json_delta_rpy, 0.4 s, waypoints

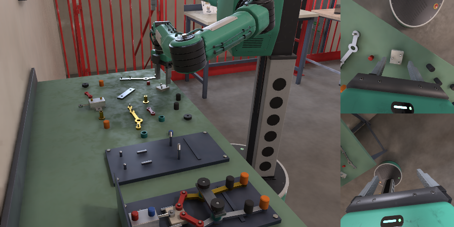R 456 -322 1143, -1 0 -100, -9 -100 0, 110. L 431 151 911, 0 0 -100, -58 82 0, 62. Base. Camera 471 1393 1397, -5 -88 -47, -100 6 0

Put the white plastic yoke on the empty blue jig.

{"right": {"position": {"x": 0.1, "y": 0.0, "z": 0.1}}, "left": {"position": {"x": 1.6, "y": -2.1, "z": -33.6}, "rotation": {"roll": 0.0, "pitch": 0.1, "yaw": 0.5}}}
